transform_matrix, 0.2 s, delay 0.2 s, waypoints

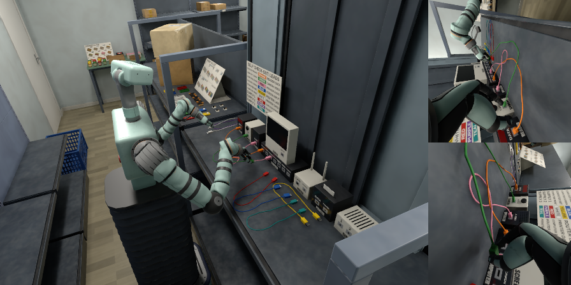R 519 -100 59, 56 -32 -77, 50 87 0, 4, tips 13 28 104, 13 51 105, 6 38 53. L 436 259 116, 67 17 -72, -25 97 0, 14, tips 13 -21 104, 13 -58 105, 5 -37 62. Base. Camera -10 -1087 882, 27 80 -53, 93 -36 -7
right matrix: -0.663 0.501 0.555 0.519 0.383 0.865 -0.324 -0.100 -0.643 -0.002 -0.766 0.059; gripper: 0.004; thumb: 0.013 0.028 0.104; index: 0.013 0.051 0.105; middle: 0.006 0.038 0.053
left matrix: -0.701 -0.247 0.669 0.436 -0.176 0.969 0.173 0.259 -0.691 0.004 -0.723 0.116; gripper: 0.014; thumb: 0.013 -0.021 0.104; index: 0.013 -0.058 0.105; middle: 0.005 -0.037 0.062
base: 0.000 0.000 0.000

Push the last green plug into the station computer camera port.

right matrix: -0.743 0.237 0.626 0.548 0.182 0.971 -0.152 -0.077 -0.644 0.001 -0.765 0.075; gripper: 0.000; thumb: 0.014 0.042 0.099; index: 0.016 0.037 0.100; middle: 0.006 0.037 0.053
left matrix: -0.707 -0.234 0.667 0.436 -0.167 0.972 0.164 0.259 -0.687 0.005 -0.727 0.116; gripper: 0.015; index: 0.012 -0.059 0.105
base: 0.000 0.000 -0.001
